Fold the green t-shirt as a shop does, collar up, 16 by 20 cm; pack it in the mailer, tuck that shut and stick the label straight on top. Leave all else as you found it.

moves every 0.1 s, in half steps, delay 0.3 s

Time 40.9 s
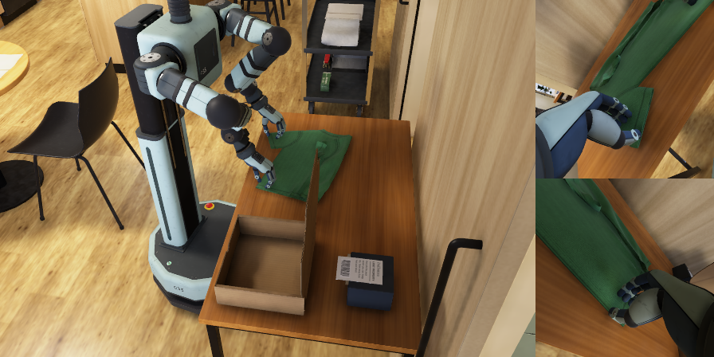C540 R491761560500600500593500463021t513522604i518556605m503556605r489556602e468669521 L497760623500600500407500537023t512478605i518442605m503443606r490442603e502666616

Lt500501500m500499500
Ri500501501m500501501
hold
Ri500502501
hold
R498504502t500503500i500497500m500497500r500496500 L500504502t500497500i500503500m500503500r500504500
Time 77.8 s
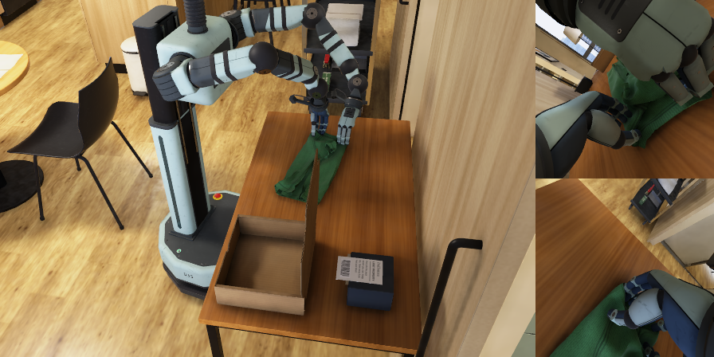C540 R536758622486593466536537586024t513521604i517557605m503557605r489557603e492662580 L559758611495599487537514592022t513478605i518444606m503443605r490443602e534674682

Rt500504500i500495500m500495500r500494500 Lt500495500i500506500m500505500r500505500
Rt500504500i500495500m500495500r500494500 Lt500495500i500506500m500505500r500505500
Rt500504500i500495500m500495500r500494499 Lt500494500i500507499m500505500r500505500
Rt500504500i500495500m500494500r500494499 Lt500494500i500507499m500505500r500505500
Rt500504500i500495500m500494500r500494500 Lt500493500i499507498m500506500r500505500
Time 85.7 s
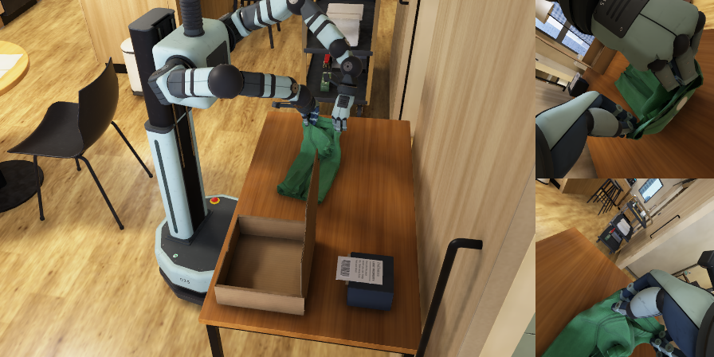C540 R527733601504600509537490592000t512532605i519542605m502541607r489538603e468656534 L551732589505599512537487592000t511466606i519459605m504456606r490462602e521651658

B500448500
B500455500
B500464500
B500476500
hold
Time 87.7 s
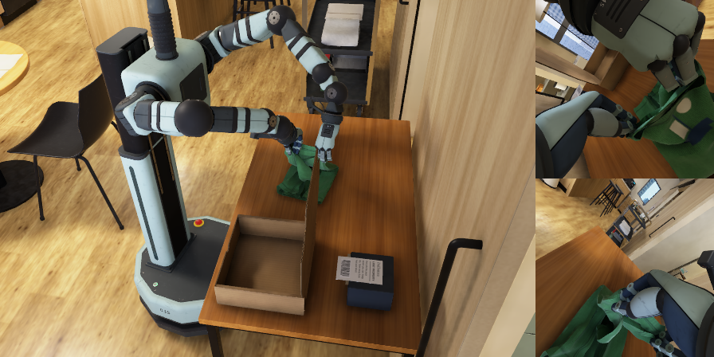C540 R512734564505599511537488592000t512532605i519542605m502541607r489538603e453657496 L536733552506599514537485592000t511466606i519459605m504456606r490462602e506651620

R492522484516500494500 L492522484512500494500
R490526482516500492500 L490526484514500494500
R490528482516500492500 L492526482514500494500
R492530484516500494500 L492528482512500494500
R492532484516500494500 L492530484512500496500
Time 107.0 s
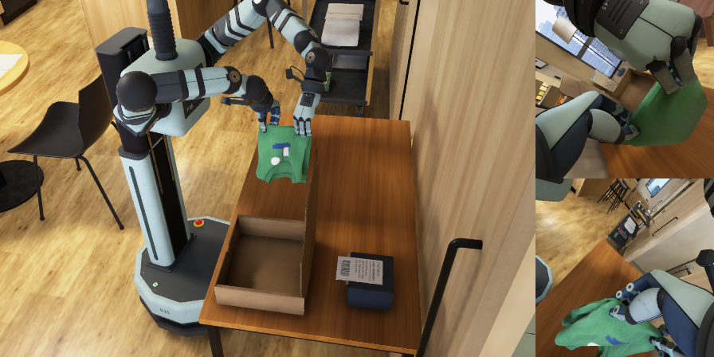C540 R495698548500600500538500592004t512524606i522539604m502541605r488540603e425636492 L518697537500600501537499593003t515474605i522459605m502458606r489462602e496637622

B501469506
B502464507
B503458509
B503453510
B503449510
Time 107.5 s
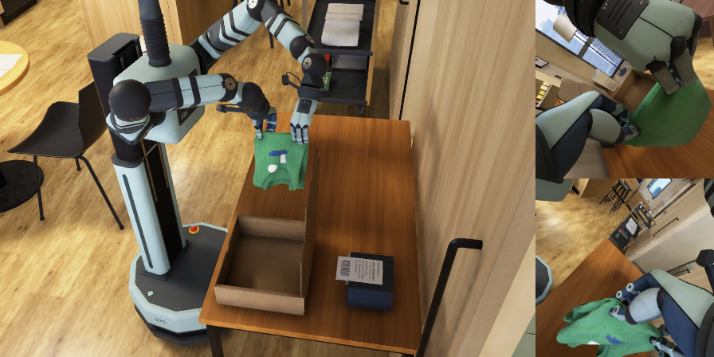C540 R492698537500600500537500593004t512524606i522539604m502541605r488540603e423636482 L515697527500600501535499593003t515474605i522459605m502458606r489462602e492637613

B503445511
B503441512
R496498500 B503439513
B504437513
B504436513
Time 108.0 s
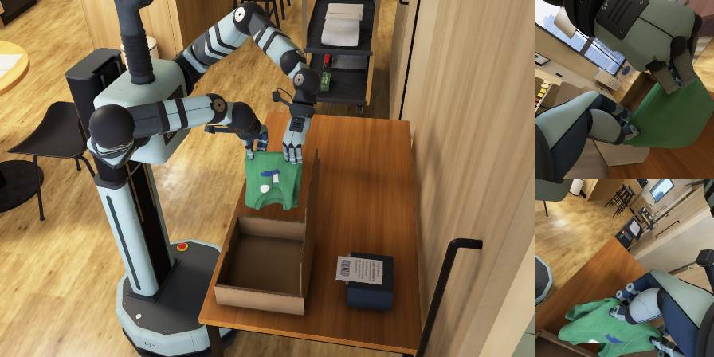C540 R486699514500600500533500594004t512524606i522539604m502541605r488540603e419636457 L510697505500600501532499595003t515474605i522459605m502458606r489462602e484637591

B504435513
B504435513
B504437513
B503438513
B503440513
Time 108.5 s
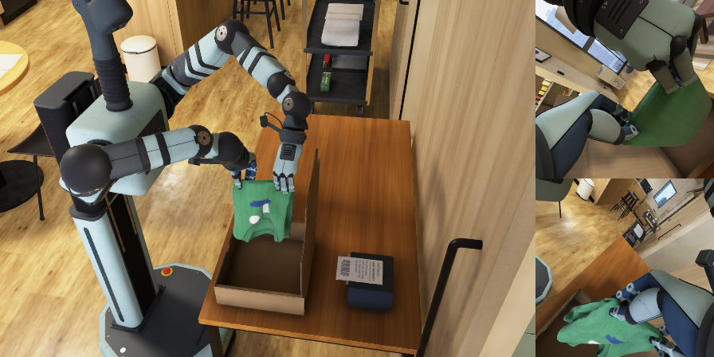C540 R479698484500600500528500596004t512524606i522539604m502541605r488540603e416635424 L504697476500600501527499596003t514474605i522459605m502458606r489462602e474637561

B503443512
B503447511
B503450510
B503455509
B502460508
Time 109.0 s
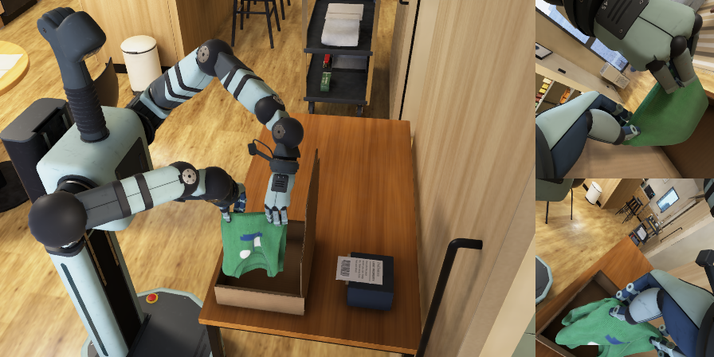C540 R474698456500600500523500597004t512524606i522539604m502541605r488540603e414635393 L499697449500600501522499597003t514474605i522459605m502458606r489462602e465637532

B502467507
B502473506
B501479505
B500485503
B500492501
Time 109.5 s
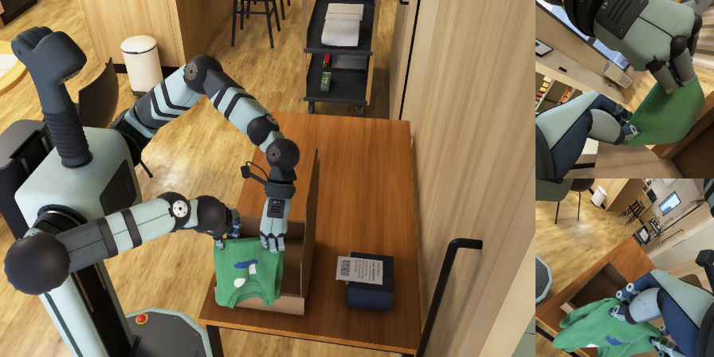C540 R472698437500600500520500598004t512524606i522539604m502541605r488540603e414635371 L497697430500600501519499598003t514474605i522459605m502458606r489462602e460637512

hold
hold
hold
hold
hold
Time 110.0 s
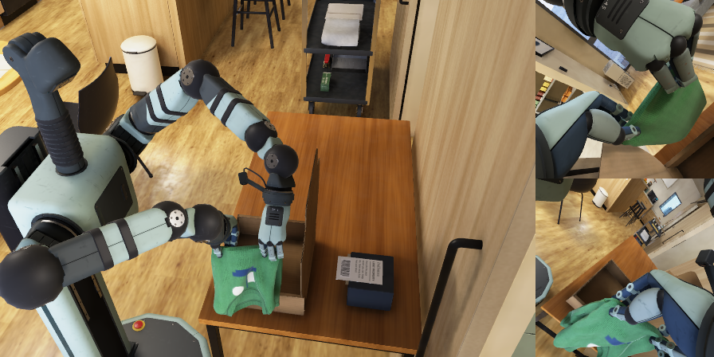C540 R471698432500600500520500598004t512524606i522539604m502541605r488540603e414635364 L497697426500600501518499598003t514474605i522459605m502458606r489462602e459637506

hold
hold
hold
hold
hold
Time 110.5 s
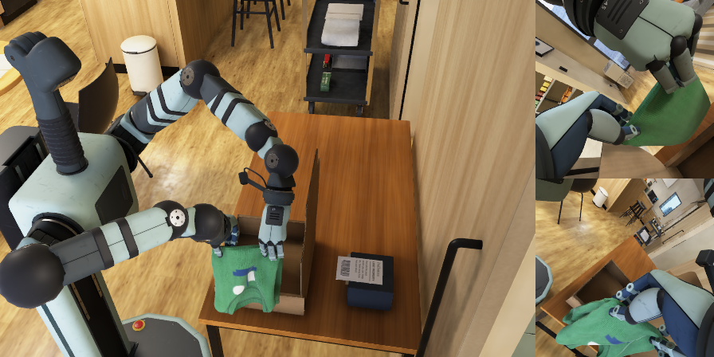C540 R471698432500600500520500598004t512524606i522539604m502541605r488540603e414635364 L497697426500600501518499598003t514474605i522459605m502458606r489462602e459637505

hold
hold
hold
hold
hold
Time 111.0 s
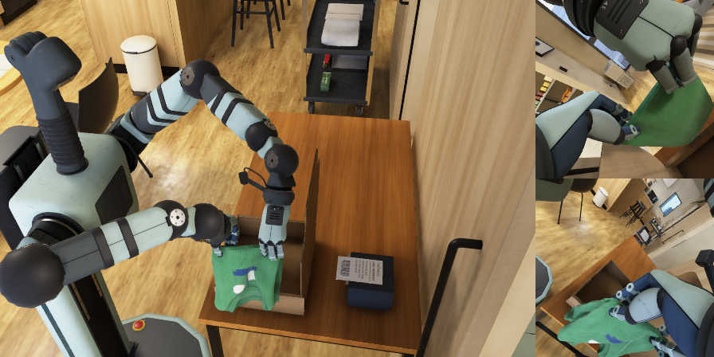C540 R471698432500600500520500598004t512524606i522539604m502541605r488540603e414635364 L497697426500600501518499598003t514474605i522459605m502458606r489462602e459637505

hold
hold
hold
hold
hold
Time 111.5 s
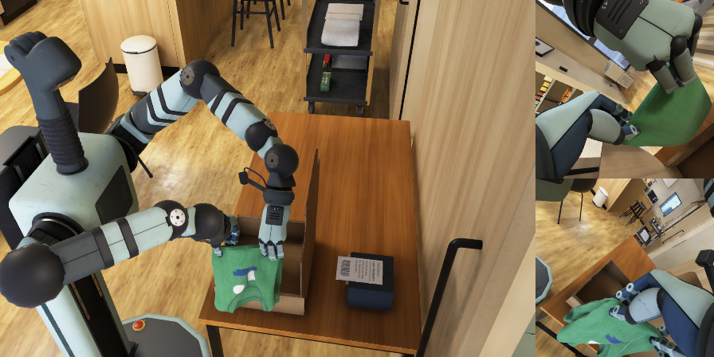C540 R471698432500600500520500598004t512524606i522539604m502541605r488540603e414635364 L497697426500600501518499598003t514474605i522459605m502458606r489462602e459637505

hold
R498508502 L498508504
R500518504 L498518504
R500524506500498500500 L500524506
R500526506 L500526508498498500500
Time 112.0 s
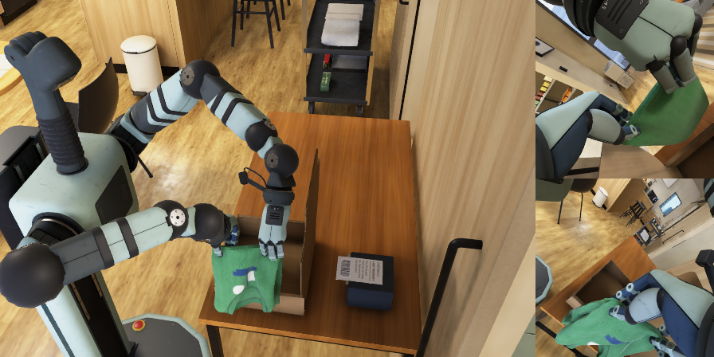C540 R472699432500600500520500598004t512524606i522539604m502541605r488540603e414635364 L497697426500600501518499598003t514474605i522459605m502458606r489462602e459637505

R500530508500498500500 L500528512
R502530512 L500528514
R502530514500498500500 L500528516
R502528516 L500528520500498498500
R504528522 L502528526
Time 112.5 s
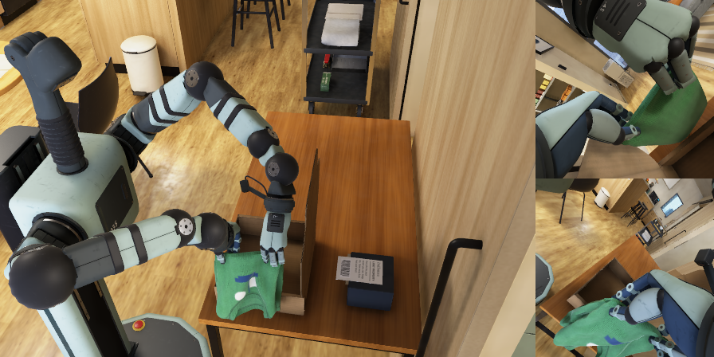C540 R472706434500600500518500598004t512524606i522539604m502541605r488540603e417637364 L497705428500600500517500598003t514474605i522459605m502458606r489462602e460638507

R505526530 L503526530
R505524538 L505526538
R505524542 L505524544
R505524544 L505524544
R505526544 L505524544
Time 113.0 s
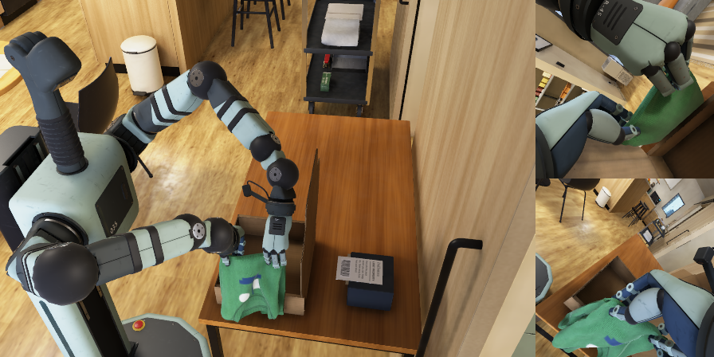C540 R474714440500600500517500599004t512524606i522539604m502541605r489540603e424639368 L498713434500600500516500599003t514474605i522459605m502458606r489462602e462640510

R505526542 L505526542
R505526540 L505528540
R505528538 L505528540
R505528536 L503528536
R505526534 L505528536
